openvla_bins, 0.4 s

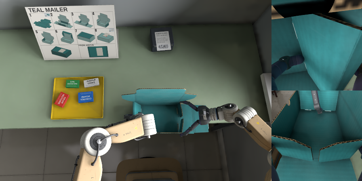R 221 134 1074, -90 14 42, -1 -96 29, 126, tips 0 -86 139, 0 85 140. L 4 131 1111, -13 -6 99, -99 -5 -13, 39, tips 0 27 130, 0 -29 131. Base. Camera 1930, 0 -30 -96

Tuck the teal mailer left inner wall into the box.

128 128 128 128 128 128 255 128 128 128 128 128 128 128 128 129 128 133 126 1 128 115 121 128 146 119 128 128 128
